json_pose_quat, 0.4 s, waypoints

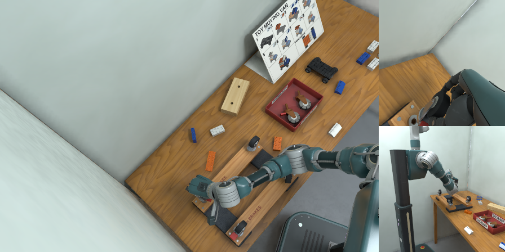R 605 48 151, 14 -7 -99, 99 -1 15, 31, tips 16 15 124, 15 77 125, 6 45 63, -10 43 56, -22 42 51. Base. Camera 358 271 1413, 28 -34 -90, -91 -38 -14
{"arm": {"position": [0.605, 0.048, 0.151], "rotation": [0.075, 0.711, 0.698, 0.028], "gripper": 0.031, "thumb": [0.016, 0.015, 0.124], "index": [0.015, 0.077, 0.125], "middle": [0.006, 0.045, 0.063], "ring": [-0.010, 0.043, 0.056], "little": [-0.022, 0.042, 0.051]}, "base": [0.000, 0.000, 0.000]}

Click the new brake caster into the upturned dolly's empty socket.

{"arm": {"position": [0.605, 0.051, 0.148], "rotation": [0.066, 0.712, 0.698, 0.036], "gripper": 0.016, "thumb": [0.019, 0.054, 0.112], "index": [0.020, 0.039, 0.112]}}
